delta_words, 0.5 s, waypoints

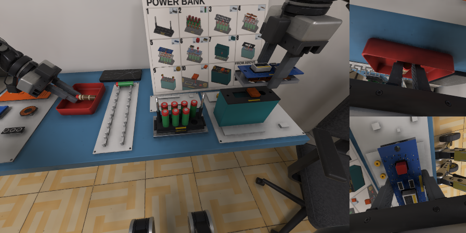R 213 174 286, 0 100 0, 12 0 -99, 50. L -345 308 371, 63 78 2, -3 0 100, 17. Base. Camera 327, 0 74 67, 100 0 0

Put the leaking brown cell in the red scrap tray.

R right 0 cw 1 close 10 L down 1 tipaway 0 open 15 B500500500
